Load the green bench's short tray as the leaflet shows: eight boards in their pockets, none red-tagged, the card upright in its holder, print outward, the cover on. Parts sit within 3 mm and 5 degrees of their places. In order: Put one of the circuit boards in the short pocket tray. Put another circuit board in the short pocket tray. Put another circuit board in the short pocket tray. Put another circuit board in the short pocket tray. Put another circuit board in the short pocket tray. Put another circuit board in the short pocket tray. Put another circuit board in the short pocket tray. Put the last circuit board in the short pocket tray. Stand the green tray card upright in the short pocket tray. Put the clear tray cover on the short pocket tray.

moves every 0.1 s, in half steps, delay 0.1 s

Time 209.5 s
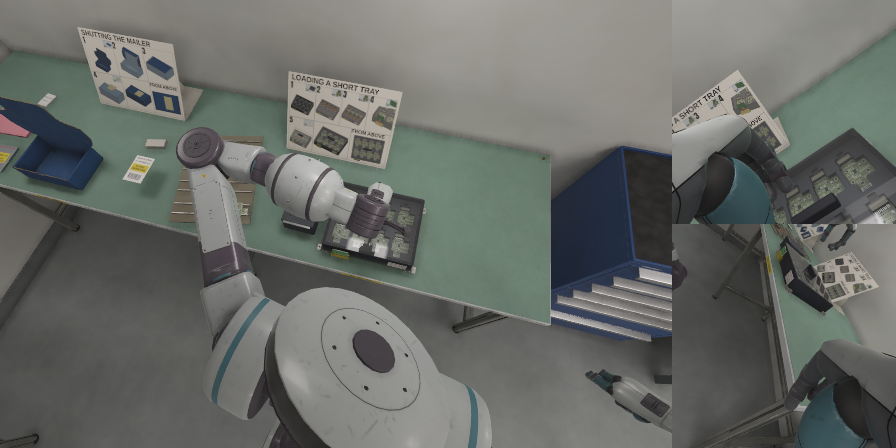C565 R682749239515598515431500572043t522514654i521601655m508555593e634643138 L529722360499600502474502403036t522470654i530414655m506414654e416671376

hold
hold
hold
hold
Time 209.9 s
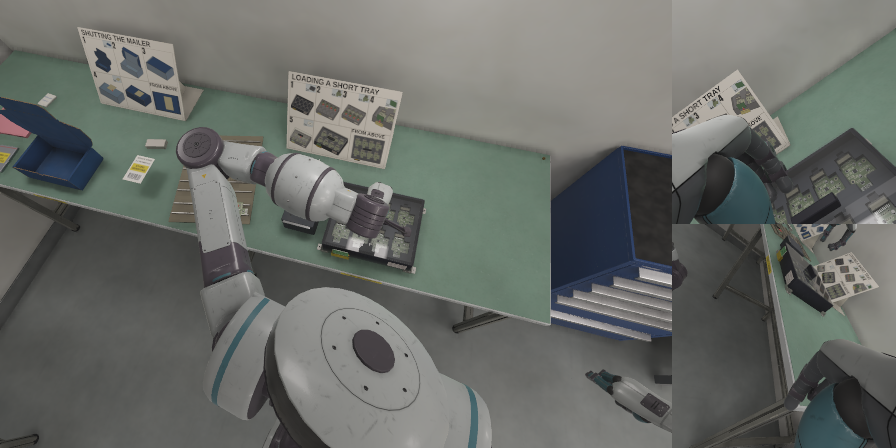C565 R682748239515598515431500572043t522514654i521601655m508555593e634643138 L529722360499600502474502403036t522470654i530414655m506414654e416671376

hold
hold
hold
hold
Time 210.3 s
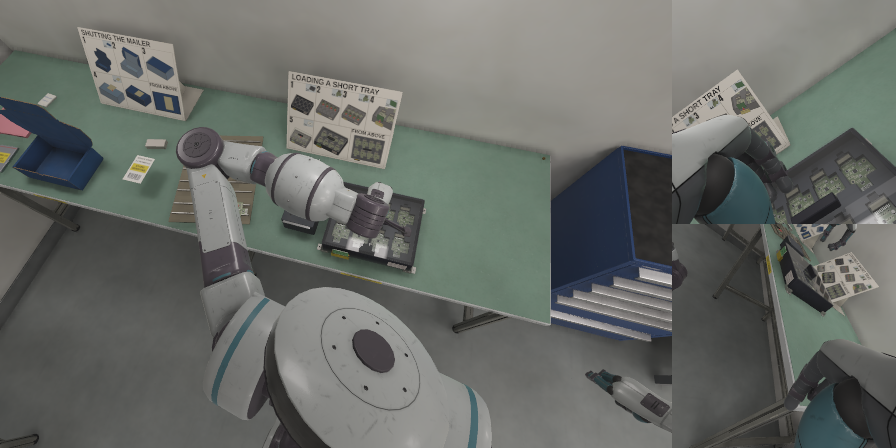C565 R682748239515598515431500572043t522514654i521601655m508555593e634643138 L529722360499600502474502403036t522470654i530414655m506414654e416671376

done
